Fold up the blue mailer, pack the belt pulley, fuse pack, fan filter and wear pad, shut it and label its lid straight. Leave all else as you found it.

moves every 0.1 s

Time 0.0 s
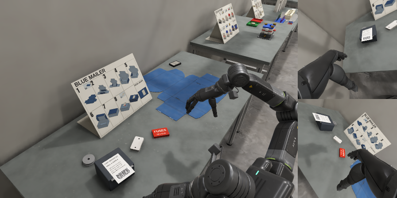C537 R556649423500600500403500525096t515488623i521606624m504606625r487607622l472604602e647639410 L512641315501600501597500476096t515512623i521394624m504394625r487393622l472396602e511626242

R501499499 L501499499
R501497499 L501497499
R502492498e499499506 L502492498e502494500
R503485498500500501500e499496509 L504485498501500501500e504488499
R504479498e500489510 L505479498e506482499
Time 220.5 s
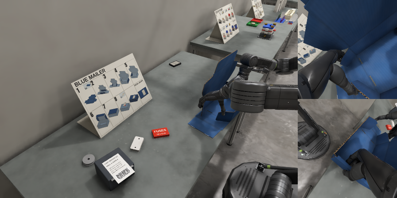C537 R639687509518595526444531424004t514533624i521555624m503551617r489547615l472563610e712653538 L584677464504600497571495430096t514518620i520387620m504398625r488398622l472399604e576595380

Ri499492496 Lt501491504i501506503m500507501r499507501l499503502
Li501506502
Lt502492502m500507500r500507501l499503502
Lt503498500m500507500l500505502
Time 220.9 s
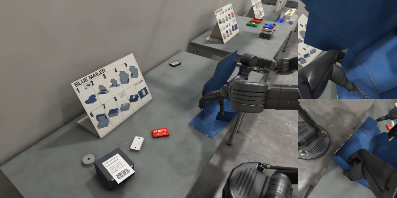C537 R639687509518595526444531424004t514533624i520554623m503551616r489547614l472563610e712653538 L584677464504600497571495430096t514511623i521392622m504404626r487405623l471402606e576595380

Lt503502499m500507500r500503500l501505502
Lt503504499i501501500m500507500r500502500l501504501
hold
hold
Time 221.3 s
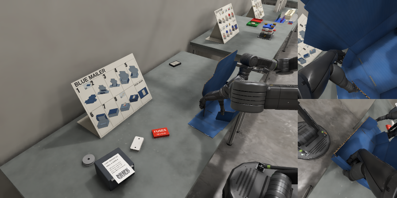C537 R639687509518595526444531424004t514533624i520554623m503551616r489547614l472563610e712653538 L584677464504600497571495430096t517514622i522394622m504409626r487409623l473411609e576595380

hold
hold
R501502500501501499500i500492496 L502499499t498501499i499497500m500499499r500495499l499491497
R502502500500501499500i500491496 L504499499i499502502
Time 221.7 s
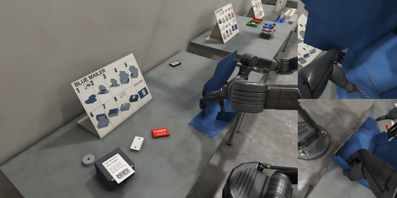C537 R639687509518595525444531423004t515533624i520554623m503551616r489547614l472563610e712653538 L584677464504600497571495430096t515515621i522392622m504408626r487407622l473409608e576595380

R502502500499501500500 L506499499i499506503
R502502500498501501500i500491495 L507499500501499500500t501501500i500499500
R502501500498501502500 L508499500t502485504i500504501m500504500
R502501500498502502500 L509499500t503468505i500512503m500509500
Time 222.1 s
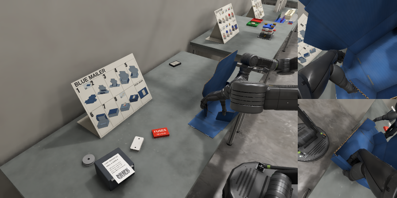C537 R639687509515596522443527422004t514533624i519553622m503551616r489547614l472563610e714653538 L586677464504600498572496430093t514510623i521392623m504410625r487404622l472404607e576596380

R502501501497501502500 L509498501t503457502i500522504m500512499
R502501501496501502500 L508498502t502465499
R502501501496501502500 L508499502t501473496i500523501m500513499
R502501500496501503500 L507499503t500495500i500511501m500492501
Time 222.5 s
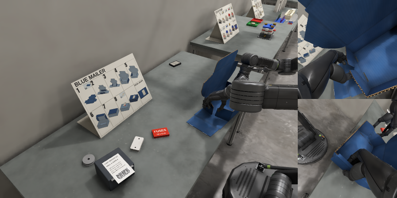C537 R639687509513598518442522422003t515533624i519553622m503550616r489546614l472563610e716654539 L589677465504600498572496430039t516471624i520413626m504422624r487404622l472404607e576596382

R502501500496501503500 L507499503t500512502i501501500m500487501e500497507
R501501500496501503500 L507499503t500521503i501492500m500484501
R501501500496501503500 L507499504t500521501i501490499m500491500
R501502500496500503500 L507500504t501515500
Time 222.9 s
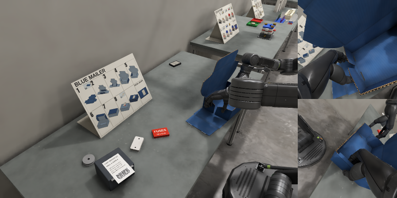C537 R639687509510599513441516421003t515533624i519552622m503549616r489546614l472563610e719653538 L592677466504600498572496430060t514485626i520412627m504408625r487404622l472404607e576596385

R501502500496500503500 L506498505t501511500i500495500m500497500
R501502500496500503500 L506498505t502508500i500496500
R501502500496501503500 L505499504t502506500
L504499503t502505499i501498499
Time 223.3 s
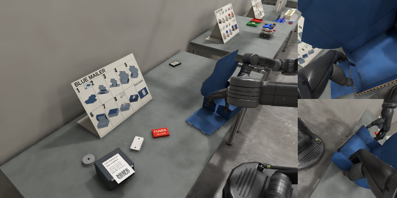C537 R639687509506600508440510420003t515533624i519552622m503549616r489546614l472563610e722654538 L594677468504600498572496430074t513496626i520407626m504405625r487404622l472404607e575596387

L502499502i501498499m500499500
Lt502504499
Lt502504500i500498500
hold
Li500498500
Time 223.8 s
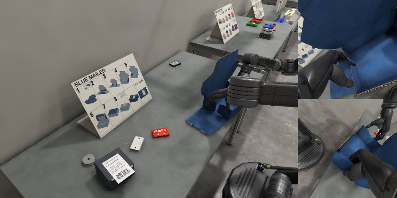C537 R639686509506600508440510420003t515533624i519552622m503549616r489546614l472563610e722654538 L594677468504600498571496430079t513499625i520406626m504405625r487404622l472404607e575596388

L500499501
L500499502
L499499504t502500500i501500500
L499499506500500501500t502498500i501501500m500501500
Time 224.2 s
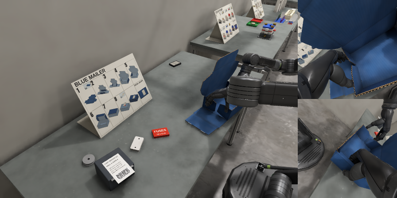C537 R639687509506600508440510420003t515533624i519553622m503549616r489546614l472563610e722654538 L594677469504600498572496430079t513499625i521406626m504405625r487404622l472404607e575596388

L499499507
L501499507
L501499506t502501500i500499500
L502499506500499501500m500499500
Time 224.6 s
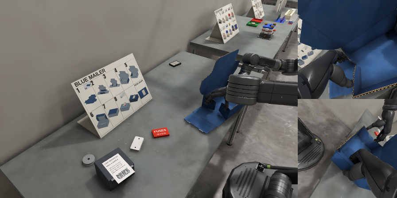C537 R639687509506600508440510421003t515533624i519553622m503549616r489545614l472563610e722654538 L594677471503600498571496430078t513499625i521406626m504405625r487404622l472404607e576596391

L502499506t502502500
L503499507500499500500
L502499505i501499500
L502499504501499500500
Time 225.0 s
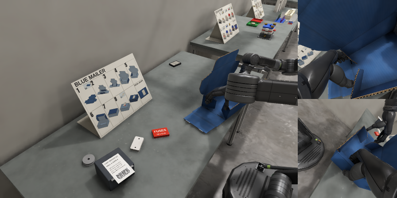C537 R639687509506600508440510421003t515533624i519553622m503549616r489545614l472563610e722654538 L595677474503600498572496431079t512499625i521406626m504405625r487404622l472404607e576596394

Lt503502500
hold
L501499500
hold
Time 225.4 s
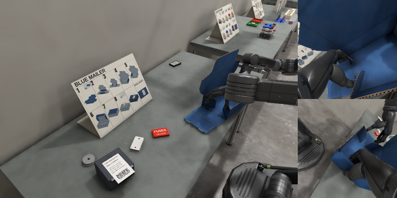C537 R639687509506600508440510421003t515533624i519553622m503549616r489545614l472563610e722654538 L595677474503600498573497431080t513500625i521406626m504405625r487404622l472404607e576597394

hold
L501498503499506500500
L501495506499512500500e500491499
L501490505500511500500i500499500e500488496
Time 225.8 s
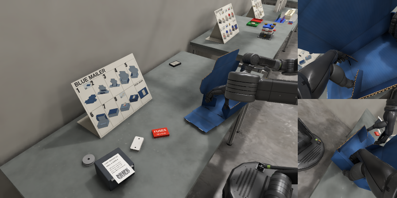C537 R639687509506600508440510421003t515533624i519552621m503549616r489545613l472563610e722654538 L595676475503600497565496424080t514500625i521406626m504405625r487404622l472404607e576595394

L501484500501506501500e501488494
L504477497502503501500e501487491
R500502498 L510473496502504502500t501500500
L520475497502504502500t501499500i500501500
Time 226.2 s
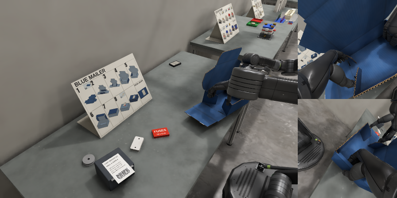C537 R639687509505600508440509421003t515532625i519552621m503549615r489544613l472563610e722655539 L597667475501600499561499421080t514499625i521405626m504405625r487404622l472404607e576590391

L528478499503504502500
L533486500502504501500t502501500
L534491499501504500500t502505500i500498500
L534494499501503500500e503495520
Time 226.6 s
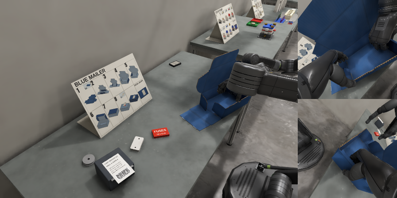C537 R639687509505600507440509420003t516533624i519554622m503549616r489544613l472563610e722655539 L610662474499600502556502417081t515501625i521405626m504405625r487404622l472404607e577588394

Rm502493495 L535495498501503500500
Rm503492494 L536496498501503501500
Rm503490493 L537497498501504501500
L537498499
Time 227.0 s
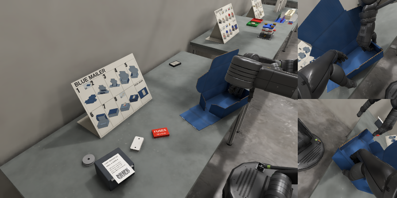C537 R639687509505600507440509420003t516533624i519554622m503549616r489544612l472563610e721655539 L624661474498600504552504415083t515503625i521404626m504405625r487404622l472404607e578587404

Rm503490492 L535498502500503500500
L534499505500504500500
L532501507501504500500e513501535
L531503509501504500500
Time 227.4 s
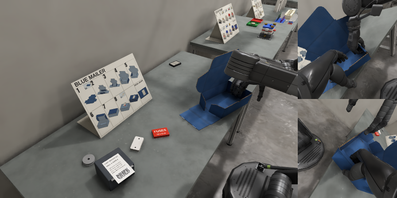C537 R639687509506600507440509420003t516533624i519554622m504549616r489543612l472563610e721655539 L638661476498600505548505413083t515503625i521404626m504405625r487404622l472404607e582588418

L531505512501504501500
L531507514501504501500
L529508515501504500500
L524507513501503500500
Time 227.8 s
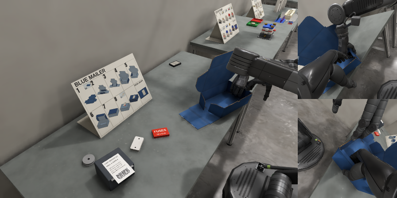C537 R639687509505600507440509421003t517533624i519554622m504549616r489543612l472563610e722655538 L650664482498600506543506410083t515503625i521404626m504405625r487404622l472404607e589592432

L518506509501503500500e513505519
L509503505
L503500501
hold
hold
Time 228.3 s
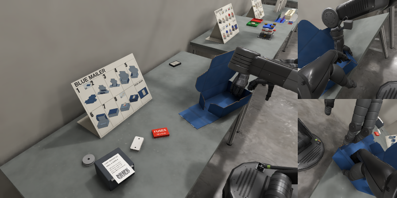C537 R639687509505600507440509421003t517533624i519554622m504549616r490543612l472563610e722654538 L653665484498600506542507409083t515503625i521404626m504405625r487404622l472404607e593593437

hold
hold
hold
L499499498
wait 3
Li500500499
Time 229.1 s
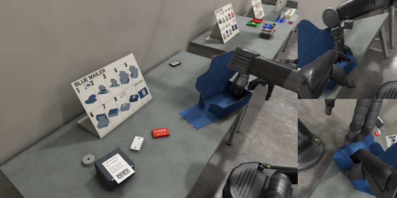C537 R639687509505600507440509421003t517533624i519554622m504549616r490543612l472563610e722654538 L653665484498600506542507409083t515503625i521404626m504405625r487404622l472404607e593593437

Lt517490501i501494498m500496500r500499500
Lt546465494i503478492m500485499r499490499l499497498
Lt557438478i504467484m501460491r498480496l496491495
Lt539420459i505462476m501452481r496462484l491480486
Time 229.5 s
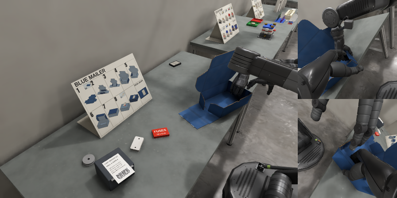C537 R639687509505600507440509421003t517533624i519554622m504549616r490543612l472563610e722654538 L653665484498600506542507409068t568461615i524378615m504377622r486389620l471401605e593593437

Lt500424454i504474480m501461479r496465481l489477482
Li502486487r498479486l491481484
Lt481476485i501497497m499494496r499490491l495490490
Lt491495499i500504504m499501500r499497497
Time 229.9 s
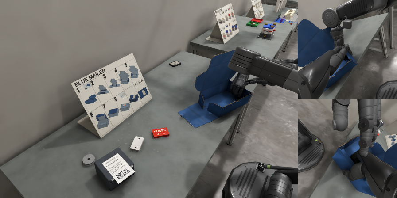C537 R639687510506600506440509421003t517533624i519554622m504549615r490543612l472563610e721654538 L654665483498600507541507409024t559398575i527359599m506360614r483360602l461380589e593593437

Lt494506509i501512511m499547513r501523514l500503502
Lt490515516i502524518m499591489r505579513l506543516
L499500499t482520516i503521515m500592453r507601474l515578495
Lt479517510m501554439r506575445l516575463
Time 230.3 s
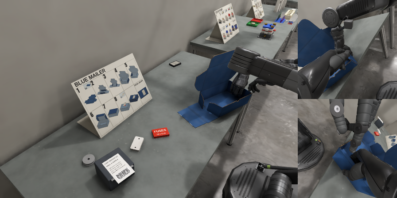C537 R639687510506600507440509421003t517533624i519554622m504549615r490542612l472563610e722654538 L653665484498600506542507409000t544414592i529382617m505457591r489452601l463446599e593593437

Lt484509505i500509504r503528444l517538449
Lt493503499i499507503l507505469
Lt499503501m500499496l500501491
Ll500500497
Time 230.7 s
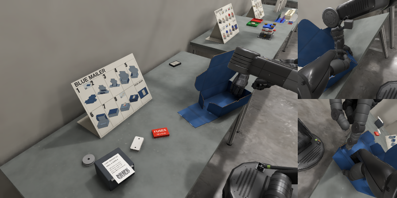C537 R639687510506600507440509421003t517533624i519554622m504549615r490542612l472563610e722654538 L653665484498600506542507409000t533420594i529389621m505460565r490462559l478463557e593593437

L498501498t500503501l500500498
L496502498t500501500l500500498
L495503498l500499499
L495503498
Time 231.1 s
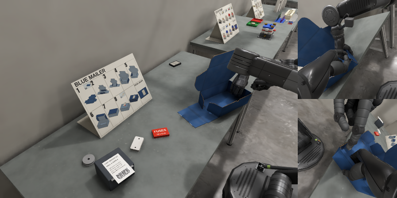C537 R639687510505600507440509421003t517533624i519554622m504549615r490542612l472563610e722654538 L652666483498600506542507409000t533422595i529390621m505459564r491462559l478463555e592594436

L496504498
L496504498t499500500
L497505499
L497505499
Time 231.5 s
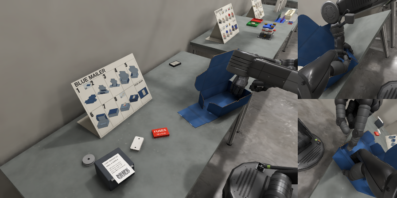C537 R639687510505600507440509421003t517533624i519554622m504549615r490542612l472563610e722654538 L650668483498600506542507409000t532422595i529390621m505459564r491462559l478462555e591595435

L497505499
L498504498
L499505498
L500505499
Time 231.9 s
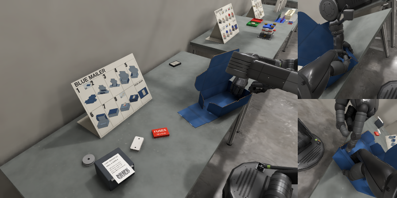C537 R639687510505600507440509421003t517533624i519554622m504549615r490542612l472563610e722654538 L649670483498600506542507409000t532422595i529390621m505459564r491462559l478462555e590597434

L499505499
L500504499
hold
L501501499
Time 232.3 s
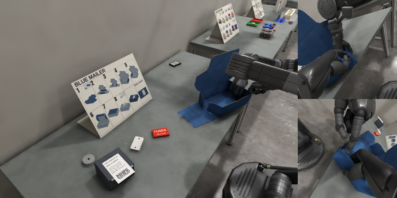C537 R639687510505600507440509421003t517533624i519554622m504549615r490542612l472563610e722654538 L649672483498600507542507409000t532422595i528390621m505459564r491462559l478462555e590598434

L500502499
L500503499
L499503499
L499504499i501501501
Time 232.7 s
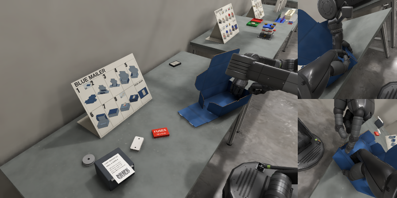C537 R639687510505600507440509421003t517533624i519554622m504549615r490542611l472563610e722654538 L649672483498600508541508409000t532422595i529389621m505459564r491462559l478462555e590599434

L499504499i501502501
L499505499
L499506499
Li500503501
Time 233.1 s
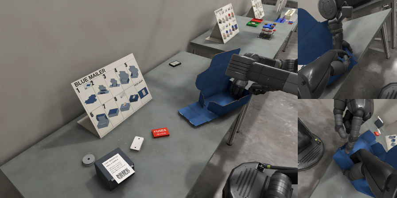C537 R639687510505600508440509421003t517533624i519553622m504548615r490542611l472563610e722654538 L649673483497600509541509409000t532422595i530388621m505459564r491462559l478462555e590599434

L499507499e502499503
L499507499i499504502
L499508499i499505502
L498508499
